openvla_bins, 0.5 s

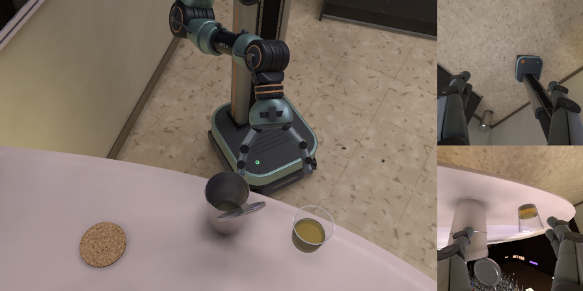R 118 49 848, 8 99 12, 100 -7 -5, 124, tips 0 -71 145, 12 70 147, -12 70 147. L 638 -528 977, 1 54 84, -89 38 -23, 126, tips 0 75 145, 12 -74 147, -12 -74 147. Camera 840, -1 -54 -84

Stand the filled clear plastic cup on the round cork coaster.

170 167 89 161 94 104 251 128 128 128 128 128 128 128 128 128 128 128 128 128 128 128 255 128 128 128 128 128 128 128 128 128
